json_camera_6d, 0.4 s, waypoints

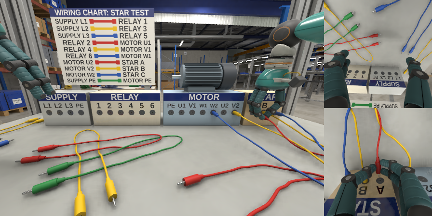R 347 21 396, 1 95 32, -100 1 1, 7, tips 0 -12 145, 12 13 146, -12 12 146. L -309 -35 228, 0 90 44, -100 1 -1, 126, tips 0 75 145, 12 -74 147, -12 -74 147. Base. Head 0 15. Camera 184, 0 -97 -26
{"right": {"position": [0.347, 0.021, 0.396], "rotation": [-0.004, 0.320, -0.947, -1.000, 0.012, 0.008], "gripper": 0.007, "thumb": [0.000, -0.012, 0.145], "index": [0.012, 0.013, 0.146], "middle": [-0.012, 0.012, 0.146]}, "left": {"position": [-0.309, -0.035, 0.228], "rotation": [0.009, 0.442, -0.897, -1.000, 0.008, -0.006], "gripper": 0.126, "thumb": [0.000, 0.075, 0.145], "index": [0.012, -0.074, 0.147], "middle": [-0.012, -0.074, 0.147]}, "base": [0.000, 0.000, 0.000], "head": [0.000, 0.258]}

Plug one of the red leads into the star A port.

{"right": {"position": [0.345, 0.020, 0.399], "rotation": [0.007, 0.319, -0.948, -1.000, 0.013, -0.003], "gripper": 0.000, "thumb": [0.000, 0.002, 0.139], "index": [0.012, 0.002, 0.142], "middle": [-0.012, 0.002, 0.142]}, "left": {"position": [-0.309, -0.035, 0.228], "rotation": [0.009, 0.442, -0.897, -1.000, 0.008, -0.006], "gripper": 0.126, "thumb": [0.000, 0.075, 0.145], "index": [0.012, -0.074, 0.147], "middle": [-0.012, -0.074, 0.147]}, "base": [0.000, 0.000, 0.000], "head": [0.001, 0.258]}
